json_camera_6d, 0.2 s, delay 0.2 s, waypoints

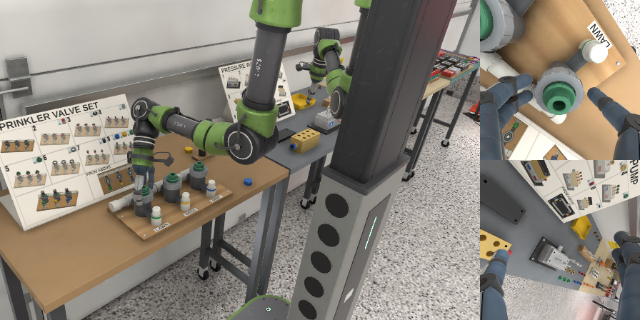R 274 -310 1639, -15 25 96, 0 -97 25, 126, tips 0 -75 146, 12 74 147, -12 74 147. L -282 96 1183, -11 86 50, -3 50 -86, 69, tips 0 44 145, 12 -42 147, -12 -42 147. Camera 792, 11 -86 -50
{"right": {"position": [0.274, -0.310, 1.639], "rotation": [-0.988, -0.037, -0.149, -0.001, -0.969, 0.248], "gripper": 0.126, "thumb": [0.000, -0.075, 0.146], "index": [0.012, 0.074, 0.147], "middle": [-0.012, 0.074, 0.147]}, "left": {"position": [-0.282, 0.096, 1.183], "rotation": [0.993, 0.112, 0.029, -0.031, 0.501, -0.865], "gripper": 0.069, "thumb": [0.000, 0.044, 0.145], "index": [0.012, -0.042, 0.147], "middle": [-0.012, -0.042, 0.147]}}

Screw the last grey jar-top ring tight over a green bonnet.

{"right": {"position": [0.274, -0.310, 1.639], "rotation": [-0.987, -0.031, -0.159, -0.009, -0.969, 0.248], "gripper": 0.126, "thumb": [0.000, -0.075, 0.146], "index": [0.012, 0.074, 0.147], "middle": [-0.012, 0.074, 0.147]}, "left": {"position": [-0.282, 0.096, 1.183], "rotation": [0.994, 0.111, 0.019, -0.039, 0.500, -0.865], "gripper": 0.036, "thumb": [0.000, 0.029, 0.145], "index": [0.012, -0.028, 0.147], "middle": [-0.012, -0.028, 0.147]}}
